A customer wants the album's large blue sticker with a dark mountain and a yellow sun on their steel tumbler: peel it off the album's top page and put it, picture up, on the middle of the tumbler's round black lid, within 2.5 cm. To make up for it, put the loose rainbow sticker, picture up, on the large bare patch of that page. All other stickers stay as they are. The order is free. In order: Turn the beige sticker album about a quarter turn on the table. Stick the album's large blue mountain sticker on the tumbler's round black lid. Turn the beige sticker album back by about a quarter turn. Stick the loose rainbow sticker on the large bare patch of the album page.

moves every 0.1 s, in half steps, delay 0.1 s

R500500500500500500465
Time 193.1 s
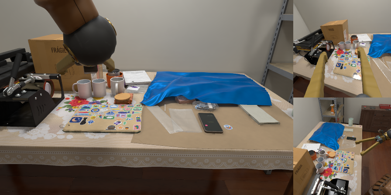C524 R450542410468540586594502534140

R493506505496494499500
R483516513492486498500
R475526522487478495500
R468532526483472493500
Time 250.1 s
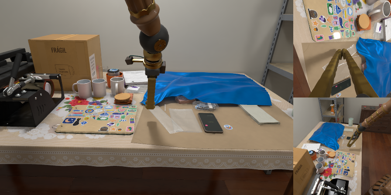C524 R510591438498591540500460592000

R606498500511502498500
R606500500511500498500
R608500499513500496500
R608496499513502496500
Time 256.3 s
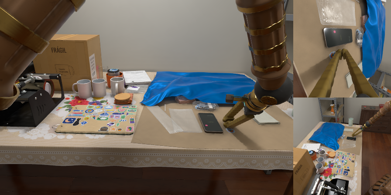C524 R594608429500575566500434575000

R498508489
R498508489
R498508489
R498508489
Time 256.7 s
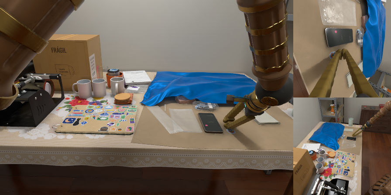C524 R594608428500575566500434575000

R498508489
R498508489
R498508489
R500508490
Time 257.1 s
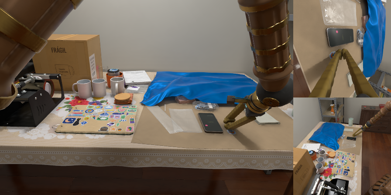C524 R594608426500575566500434575000

R500508490
R498508489
R498508489
R498508489
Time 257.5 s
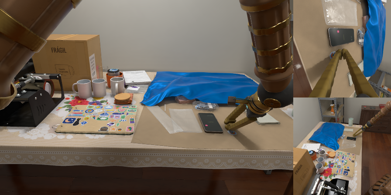C524 R594608425500575566500434575000

R498508489
R498508489
R498508489
R498508489
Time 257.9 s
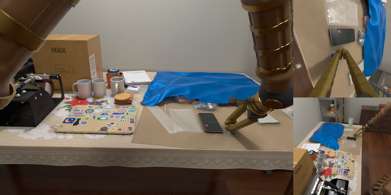C524 R594608423500575566500434575000

R498508491
hold
hold
hold
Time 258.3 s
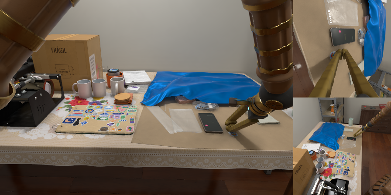C524 R594608422500575566500434575000

hold
hold
hold
R497508493
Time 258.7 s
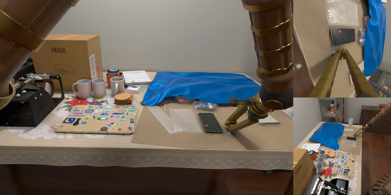C524 R594608422500575566500434575000

hold
R497508493
R498508491
hold
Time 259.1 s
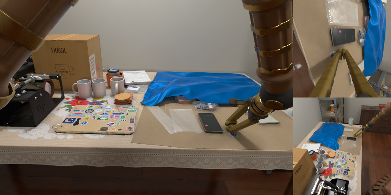C524 R594608422500575566500434575000

R500508492
R498508489
R498508489
R498508489
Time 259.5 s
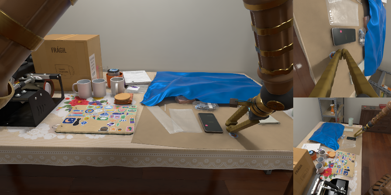C524 R594608421500575566500434575000

R498508489
R498508489
R500508490
R500508488
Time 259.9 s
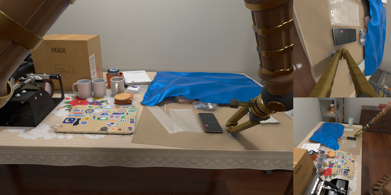C524 R594608419500575566500434575000

R498508487
R498508487
R498508489
R498508489
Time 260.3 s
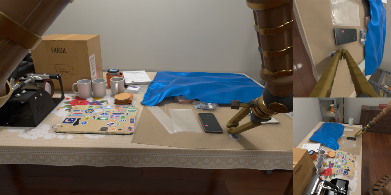C524 R594608418500575566500434575000

R498508487
R498508487
R498508489
R498508489
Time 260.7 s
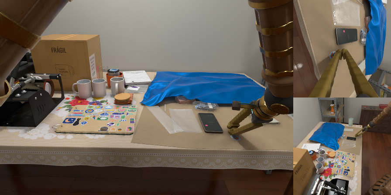C524 R594608416500575566500434575000

R498508487
R498508487
R498508487
R500508488
